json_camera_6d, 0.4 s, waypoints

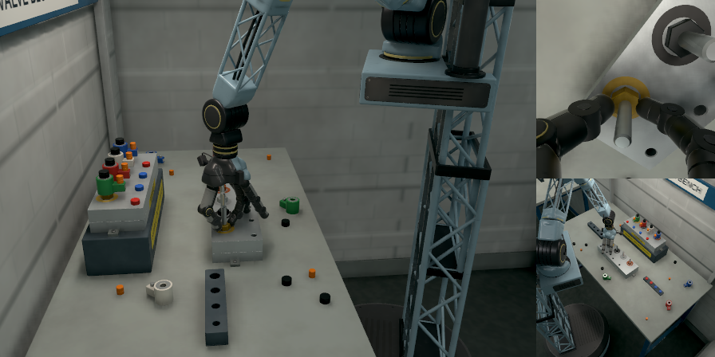R -110 107 1278, -4 93 37, 75 -22 63, 20, tips 0 -23 175, 30 95 176, 0 20 177, -30 107 171. Base. Camera 684, 1 -92 -39
{"arm": {"position": [-0.110, 0.107, 1.278], "rotation": [-0.663, -0.300, 0.685, 0.747, -0.220, 0.627], "gripper": 0.020, "thumb": [0.000, -0.023, 0.175], "index": [0.030, 0.095, 0.176], "middle": [0.000, 0.020, 0.177], "ring": [-0.030, 0.107, 0.171]}, "base": [0.000, 0.000, 0.000]}

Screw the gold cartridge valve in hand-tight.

{"arm": {"position": [-0.109, 0.106, 1.278], "rotation": [-0.660, -0.301, 0.688, 0.750, -0.219, 0.624], "gripper": 0.022, "thumb": [0.000, -0.024, 0.175], "index": [0.030, 0.095, 0.176], "middle": [0.000, 0.021, 0.178], "ring": [-0.030, 0.108, 0.170]}, "base": [0.000, 0.000, 0.000]}
